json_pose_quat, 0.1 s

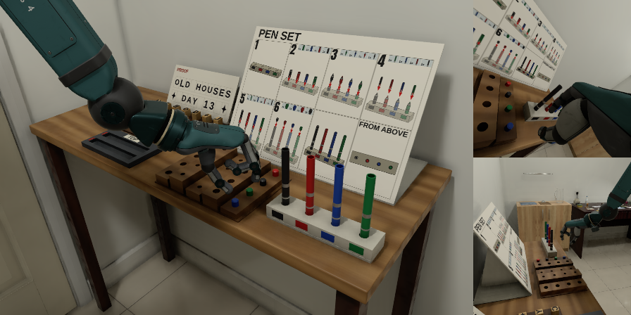R 579 -185 897, 28 -11 -95, 89 -34 30, 19, tips 15 23 124, 15 71 125, 6 43 74. Camera 322 -692 1257, 39 78 -48, 88 -48 -7
{"arm": {"position": [0.579, -0.185, 0.897], "rotation": [0.127, 0.814, 0.561, 0.083], "gripper": 0.019, "thumb": [0.015, 0.023, 0.124], "index": [0.015, 0.071, 0.125], "middle": [0.006, 0.043, 0.074]}}

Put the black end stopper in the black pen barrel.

{"arm": {"position": [0.600, -0.147, 0.896], "rotation": [0.068, 0.798, 0.596, 0.048], "gripper": 0.017, "thumb": [0.015, 0.024, 0.124], "index": [0.015, 0.068, 0.125], "middle": [0.006, 0.044, 0.074]}}
